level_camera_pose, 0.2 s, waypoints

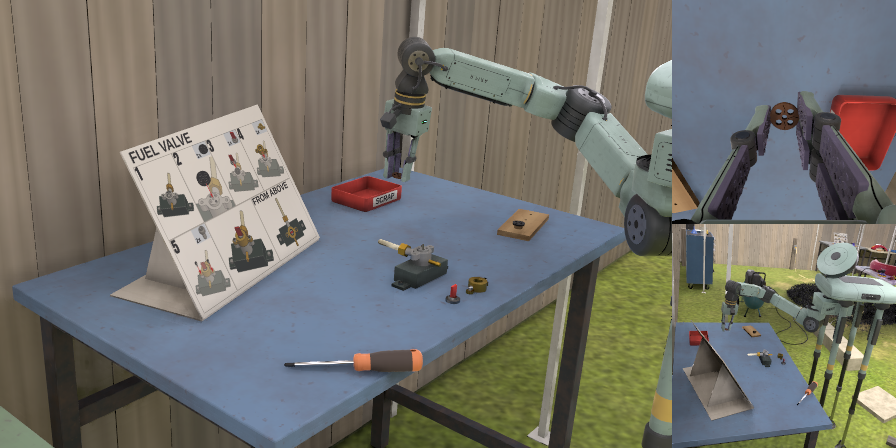R 152 505 1680, -7 99 8, -79 -10 60, 23. Base. Camera 631, 1 35 94, 100 -3 0
R538626670493599508421490560023 B500500500

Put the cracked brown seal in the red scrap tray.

R535627680492599510420487559000
